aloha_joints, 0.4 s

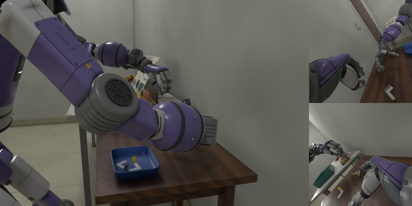R joints 63 18 -51 54 119 -60 -19, 475 48 60, -60 73 -33, 79 61 -8, 96, tips 16 -12 123, 21 105 124, 5 106 125, -15 107 121. L joints 48 66 -36 97 122 -36 -66, 507 238 152, 26 -36 -90, -52 73 -44, 11, tips 15 -34 124, 24 -60 125, 7 -60 125, -10 -41 66. Torso joints 426. Base. Camera 256 -712 331, 21 95 -23, 98 -22 0
[0.842, 1.150, -0.630, 1.701, 2.130, -0.637, -1.160, 0.11, 0.015, -0.034, 0.124, 0.024, -0.060, 0.125, 0.007, -0.060, 0.125, -0.010, -0.041, 0.066, 1.100, 0.306, -0.895, 0.940, 2.085, -1.053, -0.327, 1.00, 0.016, -0.012, 0.123, 0.021, 0.105, 0.124, 0.005, 0.106, 0.125, -0.015, 0.107, 0.121, 0.426, 0.000, 0.000, 0.000]

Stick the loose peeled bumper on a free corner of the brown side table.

[0.841, 1.150, -0.629, 1.701, 2.131, -0.637, -1.161, 0.12, 0.015, -0.034, 0.124, 0.024, -0.060, 0.125, 0.007, -0.060, 0.125, -0.010, -0.041, 0.065, 1.105, 0.247, -0.880, 0.814, 2.100, -1.112, -0.423, 0.92, 0.016, -0.012, 0.123, 0.021, 0.106, 0.125, -0.011, 0.093, 0.125, 0.006, 0.113, 0.116, 0.426, 0.000, 0.000, 0.000]
